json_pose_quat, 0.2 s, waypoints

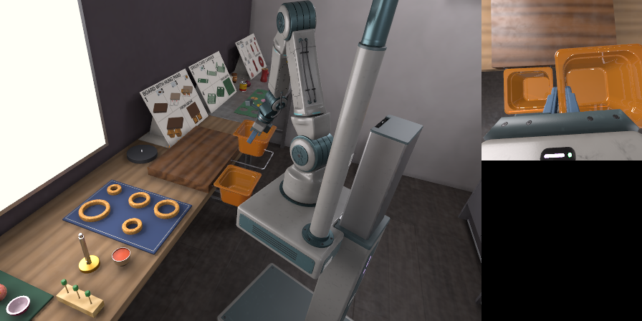R 418 -155 169, 39 9 -92, 36 -93 6, 14. Base. Camera -286 795 833, 52 -66 -55, -75 -65 7
{"arm": {"position": [0.418, -0.155, 0.169], "rotation": [0.008, -0.961, -0.185, -0.204], "gripper": 0.014}, "base": [0.000, 0.000, 0.000]}

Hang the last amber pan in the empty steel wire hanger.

{"arm": {"position": [0.418, -0.167, 0.166], "rotation": [0.001, -0.964, -0.172, -0.205], "gripper": 0.000}}
